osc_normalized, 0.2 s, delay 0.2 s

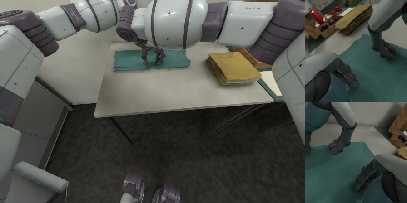R 745 174 30, 0 0 -100, 77 -64 0, 50, tips 21 23 153, 30 93 155, 5 93 155. L 885 233 34, 1 -1 -100, -17 99 -1, 50, tips 21 -23 153, 30 -93 155, 6 -93 155. Base. Head 17 57. Camera 246 21 412, 52 16 -84, 29 -96 0

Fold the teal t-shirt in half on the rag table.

[-0.001, 0.000, -0.016, 0.000, 0.000, 0.000, 0.17, 0.000, 0.000, 0.000, 0.000, 0.000, 0.000, 0.000, 0.000, 0.000, -0.001, 0.000, -0.027, 0.000, 0.000, 0.000, 0.17, 0.000, 0.000, 0.000, 0.000, 0.000, 0.000, 0.000, 0.000, 0.000, 0.000, 0.000, 0.000, 0.000, 0.000]
